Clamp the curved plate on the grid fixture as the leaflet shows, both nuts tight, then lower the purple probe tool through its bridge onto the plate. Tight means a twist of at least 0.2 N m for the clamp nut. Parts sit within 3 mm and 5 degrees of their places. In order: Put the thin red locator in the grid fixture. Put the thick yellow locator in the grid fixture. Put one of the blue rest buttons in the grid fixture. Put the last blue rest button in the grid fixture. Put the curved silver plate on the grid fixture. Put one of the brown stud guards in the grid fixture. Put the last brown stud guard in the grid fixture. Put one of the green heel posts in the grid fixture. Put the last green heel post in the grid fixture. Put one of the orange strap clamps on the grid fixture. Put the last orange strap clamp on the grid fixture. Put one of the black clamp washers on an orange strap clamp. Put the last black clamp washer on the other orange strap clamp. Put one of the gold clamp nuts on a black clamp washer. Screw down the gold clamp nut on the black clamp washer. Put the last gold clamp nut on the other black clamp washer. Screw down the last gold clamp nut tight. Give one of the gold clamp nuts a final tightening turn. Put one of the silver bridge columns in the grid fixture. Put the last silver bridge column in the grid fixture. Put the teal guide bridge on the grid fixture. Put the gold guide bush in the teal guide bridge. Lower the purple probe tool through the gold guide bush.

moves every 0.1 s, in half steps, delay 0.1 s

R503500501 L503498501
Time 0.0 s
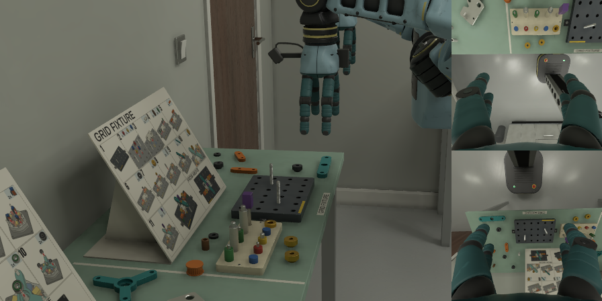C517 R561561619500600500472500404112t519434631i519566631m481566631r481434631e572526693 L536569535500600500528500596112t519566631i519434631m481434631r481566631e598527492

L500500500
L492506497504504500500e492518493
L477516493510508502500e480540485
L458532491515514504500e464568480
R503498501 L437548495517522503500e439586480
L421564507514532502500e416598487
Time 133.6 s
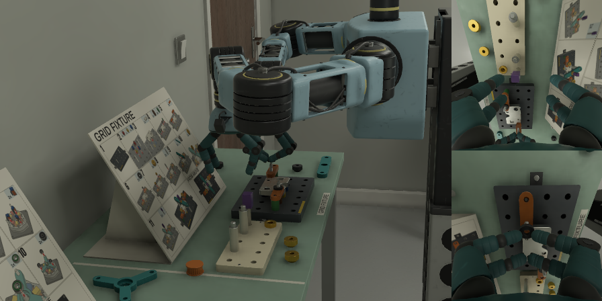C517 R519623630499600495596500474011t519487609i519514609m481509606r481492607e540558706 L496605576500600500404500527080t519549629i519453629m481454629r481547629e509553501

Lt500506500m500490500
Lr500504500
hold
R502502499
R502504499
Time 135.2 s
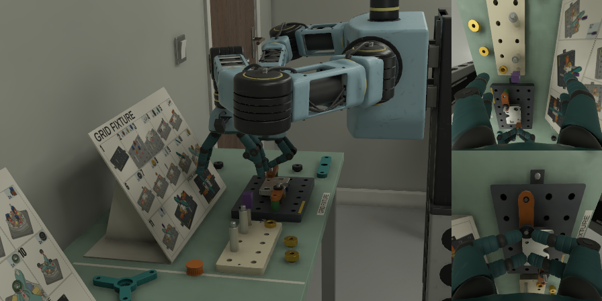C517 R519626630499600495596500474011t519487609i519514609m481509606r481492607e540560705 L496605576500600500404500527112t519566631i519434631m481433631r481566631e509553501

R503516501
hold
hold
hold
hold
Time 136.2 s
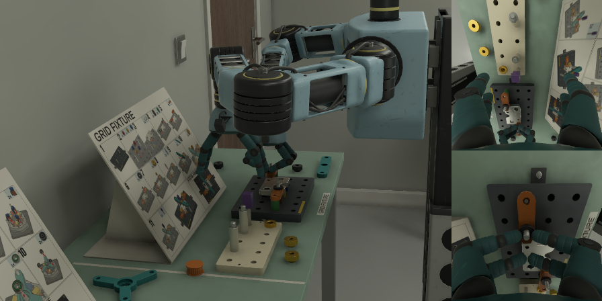C517 R519630630499600495596500474013t519485609i519515609m481510606r481491607e540561705 L496605576500600500404500527112t519566631i519434631m481433631r481566631e509553501

R506464499t500493500i500509500m500511502r500487502
R522444494504500498500t500496500i500505500m500509502
R541434489506500499500i500501500m500505502r500495501
R553442486508500498500
R555462485508500498500m500502501
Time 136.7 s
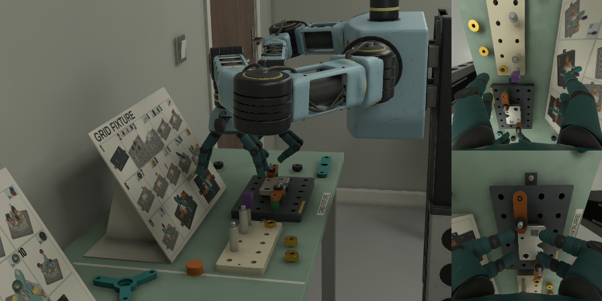C517 R523621629499600497596500473030t519477609i519523609m481522608r481478609e539558705 L496605576500600500404500527112t519566631i519434631m481433631r481566631e509553501

R539480490
R522492496
R509498500501500497500
R504500500
hold
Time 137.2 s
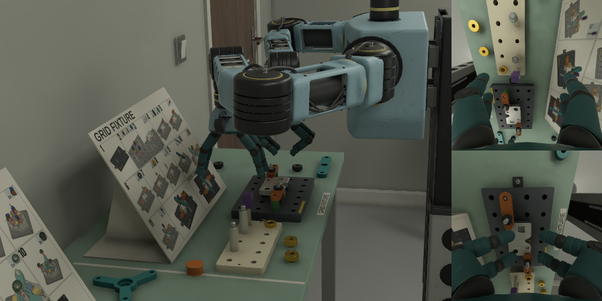C517 R528617627500600500596500473030t519477609i519523609m481523609r481478609e537556703 L496605576500600500404500527112t519566631i519434631m481433631r481566631e509553501

hold
B498497500
B493487500
B486473500
R509498509 B480461500
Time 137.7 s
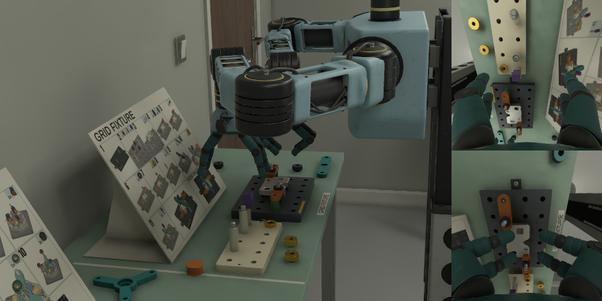C517 R530617629501600500596499473030t519477609i519523609m481523609r481478609e539556704 L498606577501600500404501526112t519566631i519434631m481433631r481566631e511553502

B475453499
B473449499
B474450499
B477456500
B482465500
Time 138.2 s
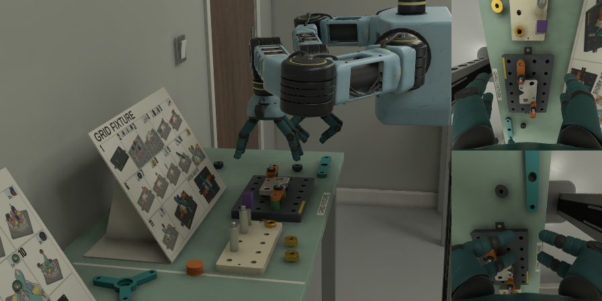C517 R551617651500600500596500473030t519477609i519523609m481523609r481478609e557556724 L518605600500600500404500527112t519566631i519434631m481433631r481566631e529553522

B489478500
hold
hold
hold
hold
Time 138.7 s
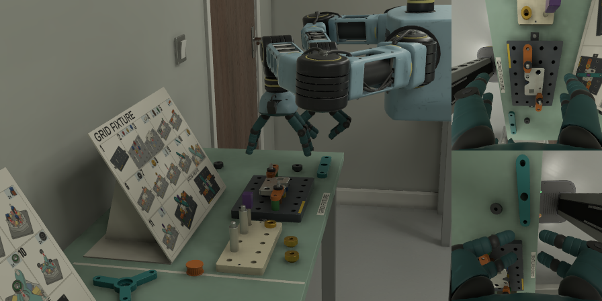C517 R556617657501600500596499473030t519477609i519523609m481523609r481478609e565556732 L523605606500600500404501527112t519566631i519434631m481433631r481566631e537553531

hold
hold
hold
hold
hold
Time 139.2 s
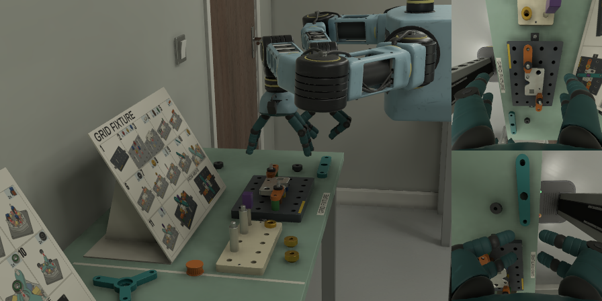C517 R556617657500600500596500473030t519477609i519523609m481523609r481478609e565556733 L524605606500600500404500527112t519566631i519434631m481433631r481566631e537553531

hold
hold
R504496522500502500500 L505504487500508500500t500498500i500503501m500503500r500497500
R504492549500504500500 L506510466500516500500t500488500i500513501m500512500r500488500
R505486589500508500500 L507518437500528500500
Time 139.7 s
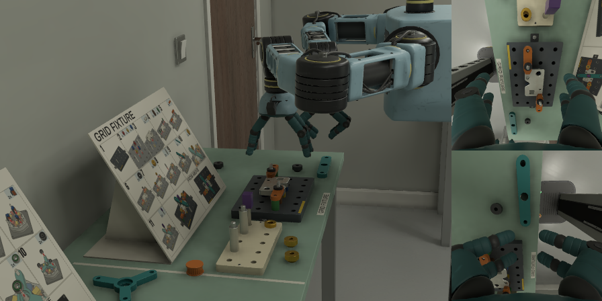C517 R556617658501600500596499473030t519477609i519523609m481523609r481478609e565556733 L523605605500600500404500529112t519564631i519435631m481435631r481564632e537553530

R506480624500512500500 L509526413500540500500t500490499i500511499m500511499r500490499
R508476649500514500500 L511534390498550501500t500490499i500509499m500510499r500490499
R509474667501516502500 L513538376498558501500t500489500i500510500m500511500r500489500
R510472673503516501500 L515542366498562501500t500488500i500512500m500512500r500488500
R509472675503516501500 L514544362498564501500t500488500i500512500m500512500r500488500
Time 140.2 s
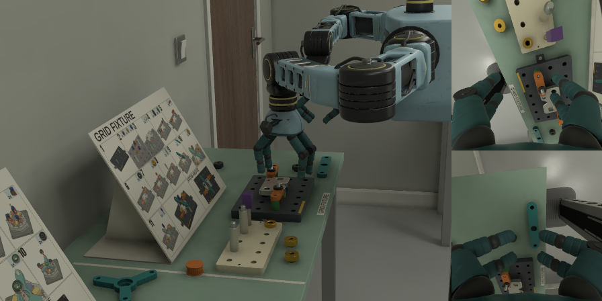C517 R557613685500600498594500465030t519477609i519523609m481523609r481478609e589554752 L525612585500600500418500557076t519545631i519453631m481453631r481547631e554554517

R508472674502516499500 L513546361498564501500t500488500i500511500m500512500r500488500
R508472674502516499500 L513546361498564501500t500488500i500512500m500512500r500488500e628492471
R508474667504514498500 L512548363498562501500t500495500i500511500m500511500r500488500
R508476654504514498500 L512546368498560501500t500495500i500505500m500505500r500495500
R507480625504512500500 L511544386498552501500t500499500
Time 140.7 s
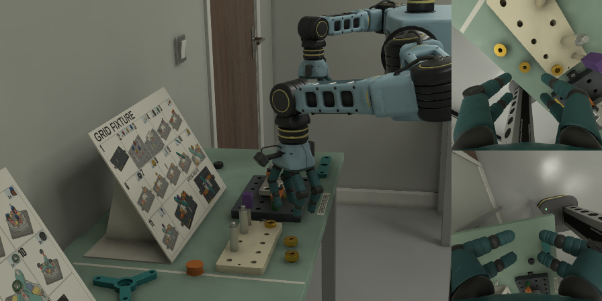C517 R558607720500600498589499455030t519477609i519523609m481523609r481478609e623553759 L527621557500600501451499587044t519530631i519470631m481470631r481530631e582553508

R507486592 L508540407498542501500t500495499i500506499m500505499r500495499
R505492556503506501500 L507536437498530501500t500499500i500501500m500501500r500499500
L504532462t500496500i500506499m500506499r500494499
R500498509 L502524481498508501500t500500501i500501500m500501500r500499500
L501518493i500499500
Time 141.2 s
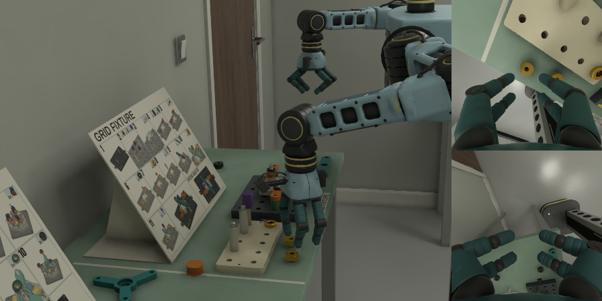C517 R559605735500600499587500450030t519477609i519523609m481523609r481478609e632553758 L528629541500600500474500596035t519525631i519474631m481474631r481526631e592550508

L502512499t500501500i500499500
L503508501i500499500r500501500
hold
hold
L502500499
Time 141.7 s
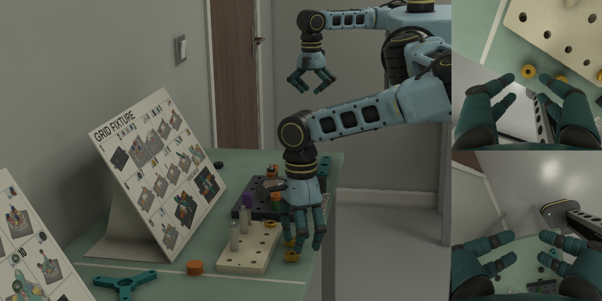C517 R559605735500600500587500450030t519477609i519523609m481523609r481478609e632553758 L528632541500600500475500597036t519526631i519474631m481474631r481526631e592550508

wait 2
L501502502
L500506504
L500518504
L501530502
L500532500
L502528499
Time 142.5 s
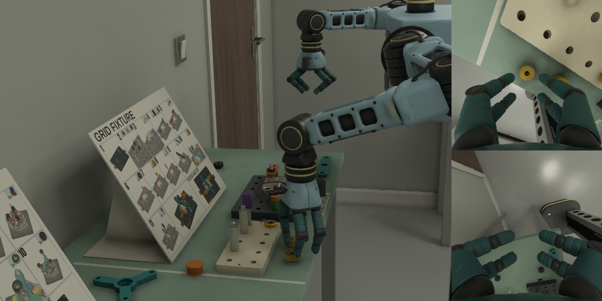C517 R559605735500600500587500450030t519477609i519523609m481523609r481478609e632553758 L528634541500600500474500597036t519526631i519474631m481474631r481526631e590550508

hold
hold
L502502499500500500500
hold
hold
hold
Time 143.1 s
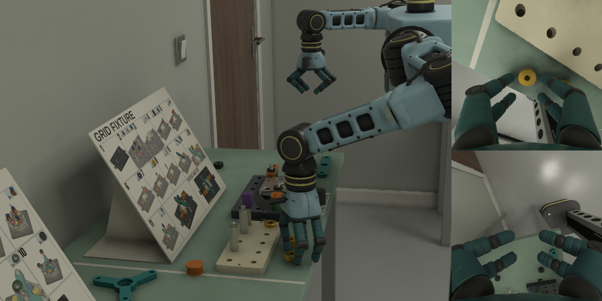C517 R559605735500600500587500450030t519477609i519523609m481523609r481478609e632553758 L528638541500600500474500597036t519526631i519474631m481474631r481526631e588550508

L501500502t500495500i500505500m500504500r500495500
hold
Lt500495500i500505500m500504500
Lt500495500i500505500m500504500r500496500
Lt500496500i500505500m500504500r500496500
Lt500499500i500499500m500504500r500496500
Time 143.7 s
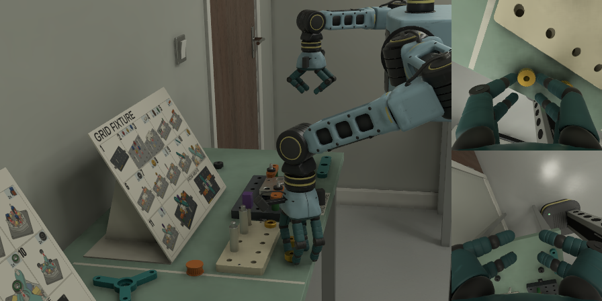C517 R559605735500600500587500450030t519477609i519523609m481523609r481478609e632553758 L528638541500600500474500597026t519520631i519479631m481479631r481521631e588551508

Lt500497499i500505499m500503499r500497499
L502498499t500493497i500511496m500508497r500492497
L503486501500498500500t500489496i500518494m500513495r500487495e511508499
L502472504500494500500e513506500
L500466518500476500500t500489497i500518494m500508497r500491497
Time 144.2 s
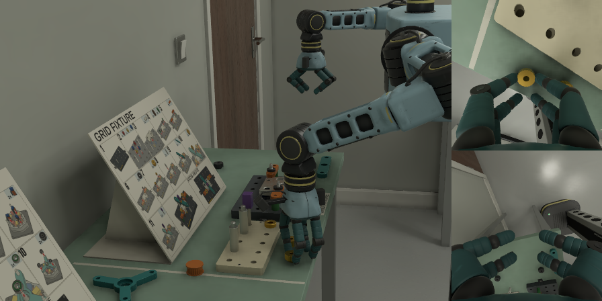C517 R559605735500600500587500450030t519477609i519523609m481523609r481478609e632553758 L528638541500600500474500597022t519518631i519480631m481488628r481512628e588551508

L495466536500454500500r500496499
L492466557500426500500
L490466571500406500500
L487464579500394500500t500491497i500515495m500500501r500501500
L487466584500388500500t500492497i500513495m500499501
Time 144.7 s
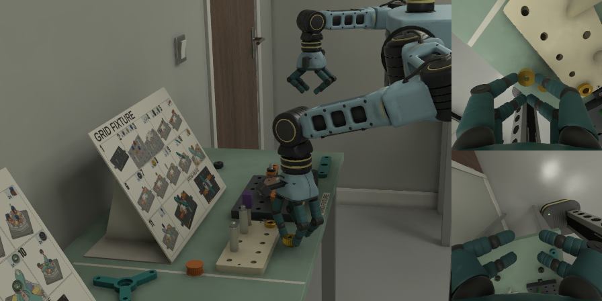C517 R559605735500600500587500450030t519477609i519523609m481523609r481478609e632553758 L526631549500600500442500582022t519518631i519480631m481493626r481506627e586552508

L485466585501386502500t500493498i500512496m500498501r500502501
L487468584501384502500m500498501r500502501
L488470586501384502500
L488470586502384499500
L488472586502384499500
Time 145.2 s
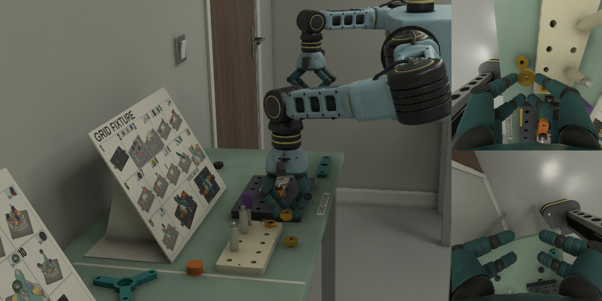C517 R559605735500600500587500450030t519477609i519523609m481523609r481478609e632553758 L523624567500600499401500515022t519518631i519480631m481491628r481509628e572554509

L485472585502384499500m500499500r500501500
L485474585502384499500
Re500502500 L485474585500384500500e415500545
L488476586501386502500e417496549
L487476584501386502500e420490554
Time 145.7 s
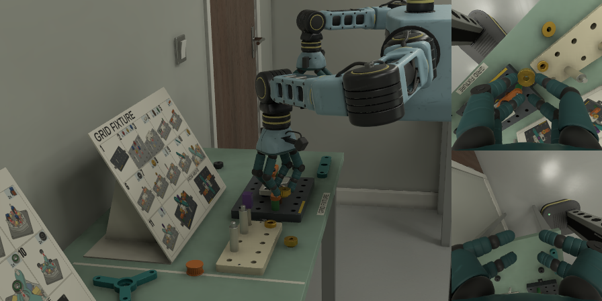C517 R559605735500600500587500450030t519477609i519523609m481523609r481478609e632553758 L520619584500600500422500438022t519518631i519480631m481490628r481510628e554556516

L489480579501392502500i500513496m500502500r500499500e429492554
L490484571502402499500t500492497i500514495m500502499r500498499e438496552
L491492555502422499500
L495500540502444499500i500513496r500499500
L498510523501466502500
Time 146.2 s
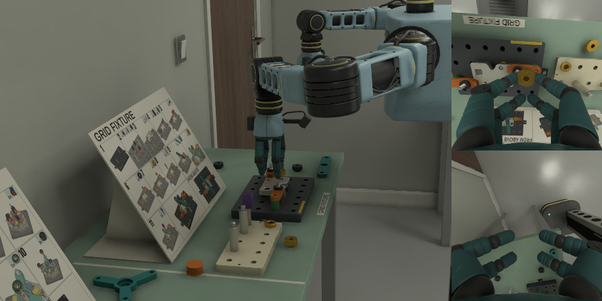C517 R559605735500600500587500450030t519477609i519523609m481523609r481478609e632553758 L517615600500600499483499401022t519518631i519480631m481491627r481509627e540554527

L500514509501484502500t500491497i500515495m500501500r500499500
L503514501
L502510499
L502506499
hold
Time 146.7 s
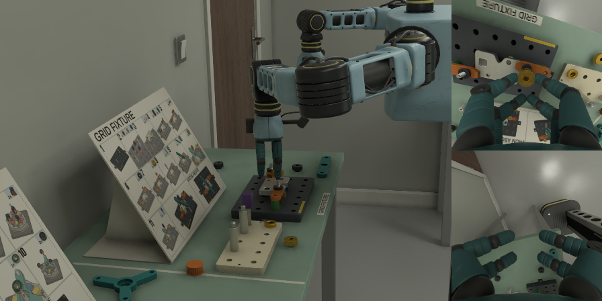C517 R559605735500600500587500450030t519477609i519523609m481523609r481478609e632553758 L517618603500600500498500400022t519518631i519480631m481492627r481508627e537555530

hold
Lt500492498i500514495m500499500
hold
hold
L503502496i500513495r500501500
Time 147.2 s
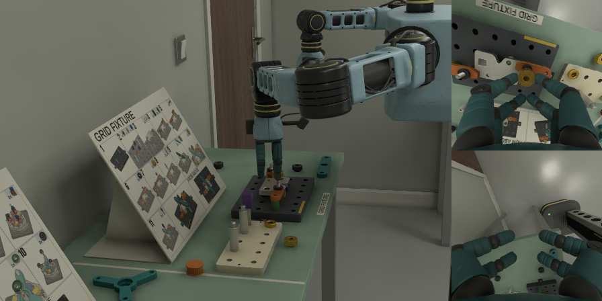C517 R559605735500600500587500450030t519477609i519523609m481523609r481478609e632553758 L517618603500600500498500400022t519518631i519480631m481492627r481508627e537556530

L505506496t500493497i500512496m500499500
L505510497t500493498m500498501r500502501
L504512498
L502512499t500491497i500515495m500502499r500498499
L502510499t500490497m500503499
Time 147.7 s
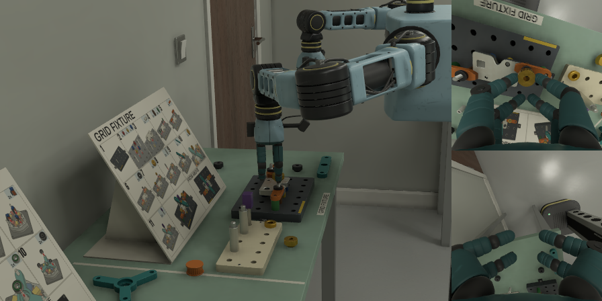C517 R559605735500600500587500450030t519477609i519523609m481523609r481478609e632553758 L517620603500600500498500400022t519519631i519480631m481490628r481509628e538556530

hold
Lt500491497m500501500
hold
Li500514495m500499500r500501500
hold
Lt500492498i500513496
L501502497
L501506497t500491497i500514495r500499500
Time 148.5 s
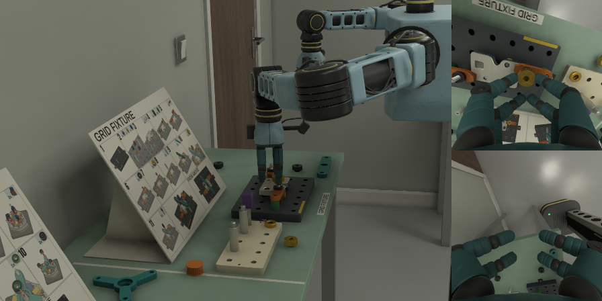C517 R559605735500600500587500450030t519477609i519523609m481523609r481478609e632553758 L517621603500600500498500400022t519519631i519480631m481492627r481508627e538557530

L502508499
L502506499
Lt500492498i500513496r500501501
hold
hold
L503500501500520500500
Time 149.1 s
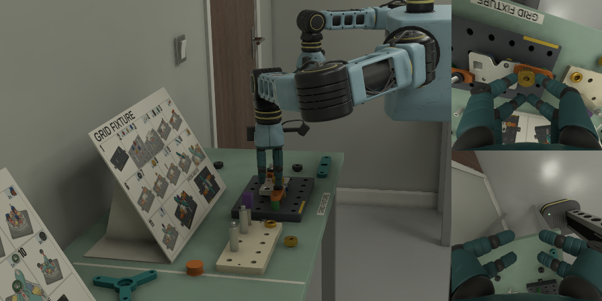C517 R559605735500600500587500450030t519477609i519523609m481523609r481478609e632553758 L517622603500600500498500400022t518518631i519480631m481491627r481508628e538557530

L503500505500544500500t500493498i500512496m500499501r500501500
L505500511500580500500i500511497m500498501r500502501
L510502515500612500500t500494498m500497501
L513502518500632500500i500510497r500502501
L517502516500642500500e488494512
